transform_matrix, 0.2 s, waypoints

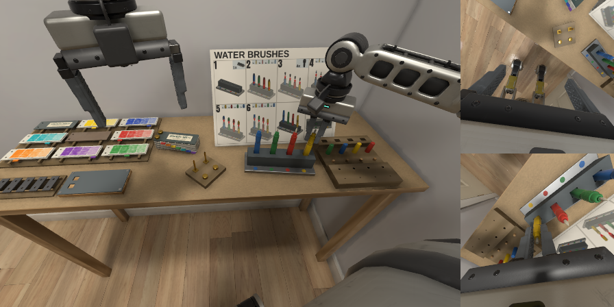R 383 -397 119, 0 0 -100, 79 61 0, 14. L 403 -15 293, 0 0 -100, 0 -100 0, 110. Camera 114 -33 449, 65 -29 -71, -41 -91 0
right matrix: -0.614 0.789 0.002 0.383 0.789 0.614 0.003 -0.397 0.001 0.003 -1.000 0.119; gripper: 0.014
left matrix: 1.000 0.001 0.000 0.403 0.001 -1.000 0.000 -0.015 0.000 0.000 -1.000 0.293; gripper: 0.110

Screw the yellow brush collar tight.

right matrix: -0.172 0.985 0.003 0.382 0.985 0.172 0.002 -0.398 0.001 0.003 -1.000 0.119; gripper: 0.009
left matrix: 1.000 0.002 0.000 0.403 0.002 -1.000 0.000 -0.016 0.000 0.000 -1.000 0.292
